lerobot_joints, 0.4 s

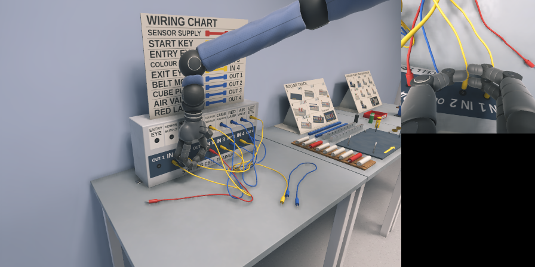R joints 78 39 -103 87 -67 -11 56, 803 -273 73, 5 -1 -100, 15 99 -1, 0, tips 0 -13 158, 15 7 160, -15 10 161. Torso joints 846. Base. Camera 294 329 493, 58 -74 -36, -79 -61 -1
{"j1.pos": 77.7, "j2.pos": 38.8, "j3.pos": -103.5, "j4.pos": 86.9, "j5.pos": -67.0, "j6.pos": -11.2, "j7.pos": 56.1, "grip.pos": 0, "thumb_x.pos": 0.0, "thumb_y.pos": -12.9, "thumb_z.pos": 158.4, "index_x.pos": 15.2, "index_y.pos": 7.1, "index_z.pos": 159.8, "middle_x.pos": -15.2, "middle_y.pos": 9.9, "middle_z.pos": 160.7, "t1.pos": 846.5, "forward.pos": 0.0, "left.pos": 0.0, "turn_left.pos": 0.0}

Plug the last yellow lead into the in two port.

{"j1.pos": 78.4, "j2.pos": 38.5, "j3.pos": -104.4, "j4.pos": 85.8, "j5.pos": -66.4, "j6.pos": -10.3, "j7.pos": 55.4, "grip.pos": 0, "thumb_x.pos": 0.0, "thumb_y.pos": -8.9, "thumb_z.pos": 156.4, "index_x.pos": 15.2, "index_y.pos": 5.2, "index_z.pos": 158.5, "middle_x.pos": -15.2, "middle_y.pos": 5.0, "middle_z.pos": 158.7, "t1.pos": 846.0, "forward.pos": 0.0, "left.pos": 0.1, "turn_left.pos": 0.0}
